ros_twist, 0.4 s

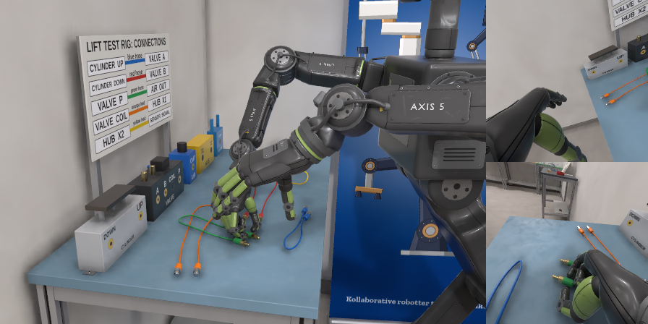R 438 29 0, -34 26 -90, 60 80 0, 9, tips 17 29 106, 18 65 107, 6 43 74, -10 40 66, -22 39 60. L 434 341 204, 13 -21 -97, -99 0 -14, 96, tips 15 12 123, 21 -106 124, 4 -106 125, -13 -107 122, -28 -104 102. Base. Camera 449 1017 487, 1 -96 -29, -100 -1 0

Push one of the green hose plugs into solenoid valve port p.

right_twist: {linear: {x: -0.001, y: 0.001, z: -0.017}, angular: {x: 0.00, y: 0.00, z: 0.00}}
right_gripper: {position: 0.010}
right_thumb: {thumb_x: 0.001, thumb_y: 0.002, thumb_z: 0.002}
right_index: {index_x: 0.000, index_y: 0.000, index_z: 0.000}
right_middle: {middle_x: 0.000, middle_y: 0.000, middle_z: 0.000}
right_ring: {ring_x: 0.000, ring_y: 0.000, ring_z: 0.000}
right_little: {little_x: 0.000, little_y: 0.000, little_z: 0.000}
left_twist: {linear: {x: 0.000, y: 0.000, z: 0.000}, angular: {x: 0.00, y: 0.00, z: 0.00}}
left_gripper: {position: 0.096}
left_thumb: {thumb_x: 0.000, thumb_y: 0.000, thumb_z: 0.000}
left_index: {index_x: 0.000, index_y: 0.000, index_z: 0.000}
left_middle: {middle_x: 0.000, middle_y: 0.000, middle_z: 0.000}
left_ring: {ring_x: 0.000, ring_y: 0.000, ring_z: 0.000}
left_little: {little_x: 0.000, little_y: 0.000, little_z: 0.000}
cmd_vel: {linear: {x: 0.000, y: 0.000}, angular: {z: 0.000}}
